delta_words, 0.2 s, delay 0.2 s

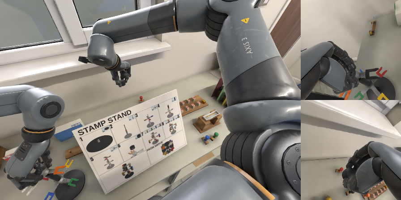R -135 366 478, 0 100 0, 30 0 95, 21, tips 17 28 123, 25 66 124, 6 65 124, -14 43 57. L -330 420 112, -2 100 -5, 43 5 90, 17, tips 17 -29 123, 25 -63 124, 6 -62 124, -14 -43 56. Base. Camera 623, 0 72 70, 100 0 0

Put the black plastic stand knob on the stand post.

R right 0 close 14t502514496i499492497m500494498r500500500 L down 2 close 15t501487496i499508498m500506498r500500500
